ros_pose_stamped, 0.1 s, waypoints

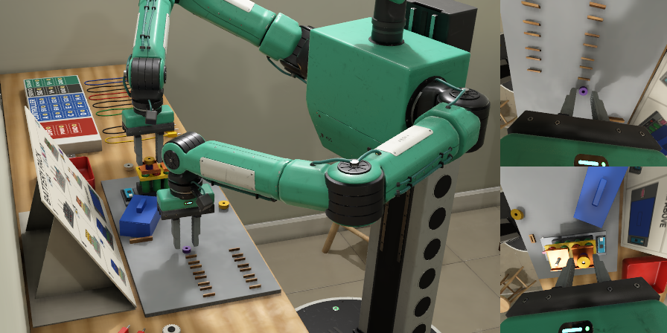R 539 -250 962, 1 0 -100, 97 -24 1, 36. L 592 -3 886, 0 0 -100, 95 -31 0, 28. Camera 1294 1138 1767, -53 -71 -46, -81 59 3
right_pose: {position: {x: 0.5392, y: -0.2497, z: 0.9620}, orientation: {x: 0.788, y: 0.616, z: 0.003, w: 0.002}}
right_gripper: {position: 0.0355}
left_pose: {position: {x: 0.5922, y: -0.0033, z: 0.8861}, orientation: {x: -0.809, y: -0.588, z: 0.000, w: 0.000}}
left_gripper: {position: 0.0281}

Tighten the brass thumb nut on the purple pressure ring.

right_pose: {position: {x: 0.5394, y: -0.2495, z: 0.9625}, orientation: {x: 0.790, y: 0.613, z: 0.002, w: 0.004}}
right_gripper: {position: 0.0316}
left_pose: {position: {x: 0.5923, y: -0.0032, z: 0.8860}, orientation: {x: -0.811, y: -0.585, z: 0.001, w: -0.002}}
